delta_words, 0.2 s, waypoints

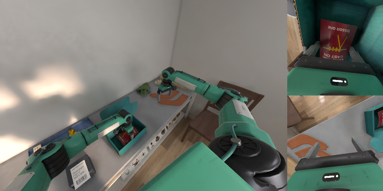R 167 511 624, 0 100 0, -85 0 -53, 110. L -126 715 424, 0 100 0, -71 0 70, 101. Base. Camera 764, 0 62 78, 100 0 0

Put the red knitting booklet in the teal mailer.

R right 0 tipaway 0 L left 1 down 21 tipaway 0 close 3 B500500500
